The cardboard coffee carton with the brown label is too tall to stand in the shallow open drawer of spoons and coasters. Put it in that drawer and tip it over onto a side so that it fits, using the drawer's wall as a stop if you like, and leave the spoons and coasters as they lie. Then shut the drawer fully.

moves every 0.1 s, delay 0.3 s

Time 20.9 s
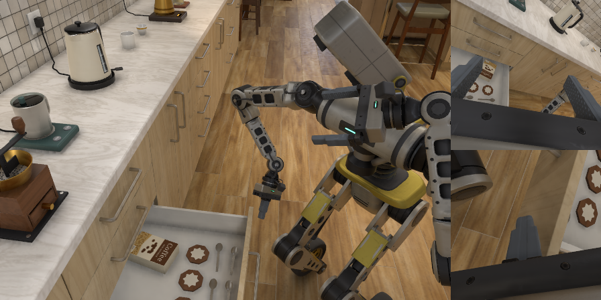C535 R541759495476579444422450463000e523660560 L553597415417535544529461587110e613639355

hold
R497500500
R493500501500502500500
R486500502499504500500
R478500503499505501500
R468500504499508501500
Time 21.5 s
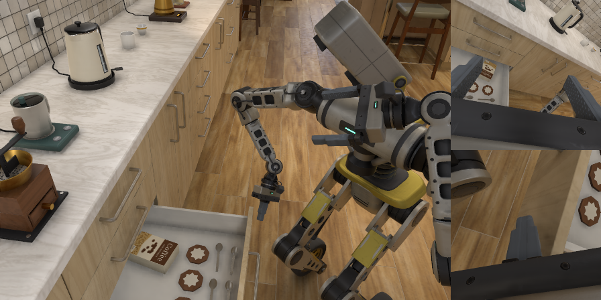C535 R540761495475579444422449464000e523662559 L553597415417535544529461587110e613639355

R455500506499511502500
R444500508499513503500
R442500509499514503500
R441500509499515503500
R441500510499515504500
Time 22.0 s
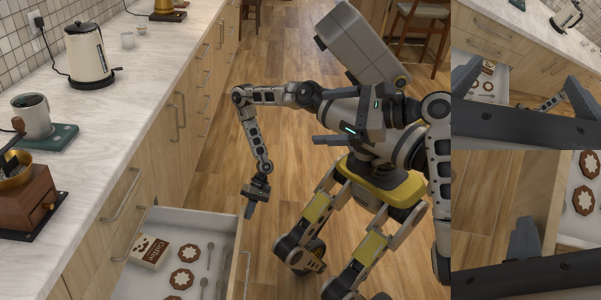C535 R525761497468578446418449475000e523659561 L553597415417535544530461587110e613639355

R441500510499515504500
R442499510498514503500
R442499511498514503500
R442499511499515503500
R442499512499515503500e491503487
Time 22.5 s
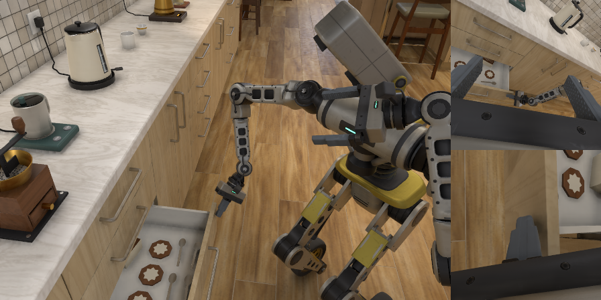C535 R496761501452575454416445498000e521657560 L553597415417535544529461587110e613639355

R442499512499515503500e491504485
R443499513499515503500
R444499513499515503500
R449499512500514503500
R454499511500512503500
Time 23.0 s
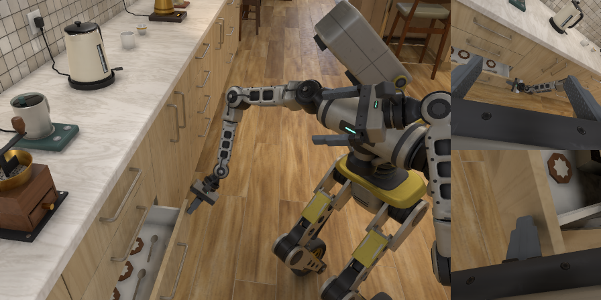C535 R466761505440572465420443520000e518658555 L553597415417535544529461587110e613639355

R463499508500510502500
R470499507500508502500
R476500505500506502500
R480500504500506502500
R486500503
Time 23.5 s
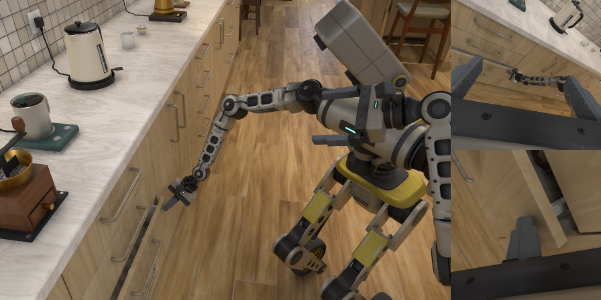C535 R443761509432570478428441537000e514663545 L553597415417535544529461587110e613639355

R492500500500502501500
R496500500 L500500500
hold
hold
R505500498500500500514
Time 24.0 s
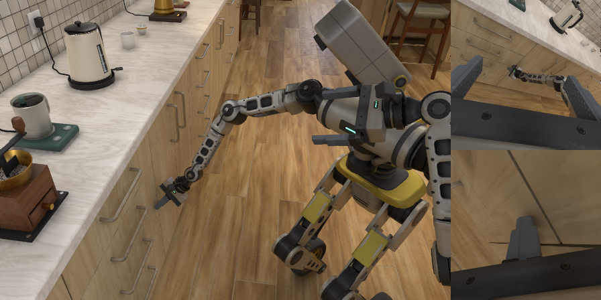C535 R436761511429568483432440542000e513666540 L553597415417535544529461587110e613639355

R515500497500500500538
R530501495
R539500495500500500540
R545501493500500500540
R544500493500500500540
R534500495500500500532
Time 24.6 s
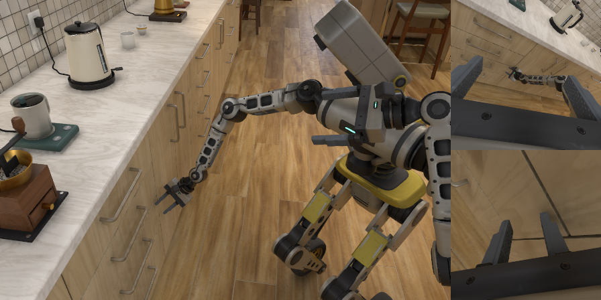C535 R442761509428568483433439542038e513664543 L553597415417535544529461587110e613639355

R522500498
R511501498
hold
hold
hold
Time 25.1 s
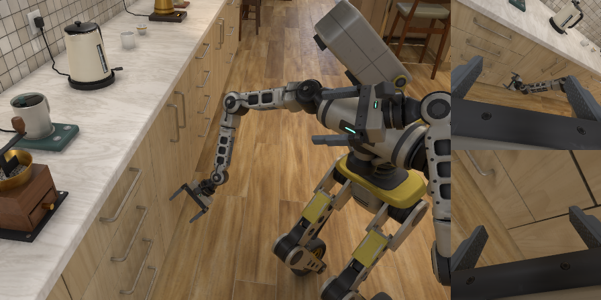C535 R462761507428568483433439542110e516661549 L553597415417535544530461587110e613639355

hold
hold
hold
hold
hold
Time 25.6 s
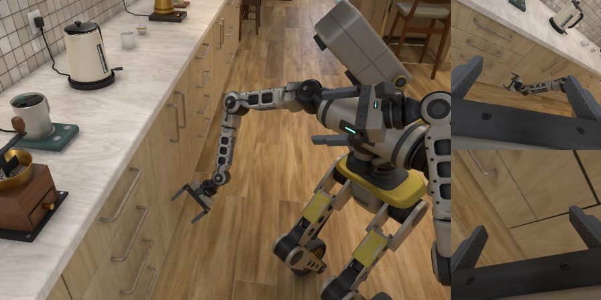C535 R463761506428568483433439542110e516662549 L553597415417535544530461587110e613639355

hold
hold
hold
hold
hold
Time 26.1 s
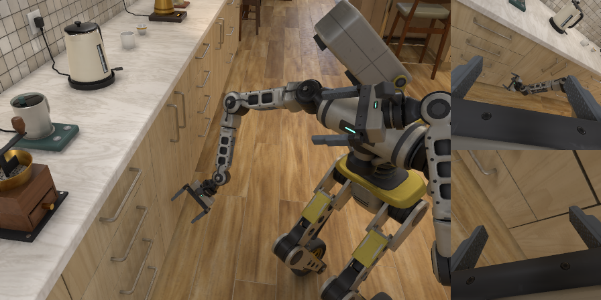C535 R463761506428568483433439542110e516662549 L553597415417535544530461587110e613639355

done
